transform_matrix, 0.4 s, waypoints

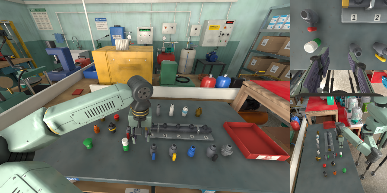R 541 23 111, -1 0 -100, -4 -100 0, 45. Base. Camera 245 2 516, 84 1 -54, 2 -100 0
matrix: 0.999 -0.040 -0.005 0.541 -0.040 -0.999 -0.004 0.023 -0.005 0.004 -1.000 0.111; gripper: 0.045
base: 0.000 0.000 0.000

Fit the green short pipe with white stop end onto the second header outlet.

matrix: 0.999 -0.040 -0.006 0.552 -0.040 -0.999 0.001 0.100 -0.006 -0.001 -1.000 0.106; gripper: 0.046
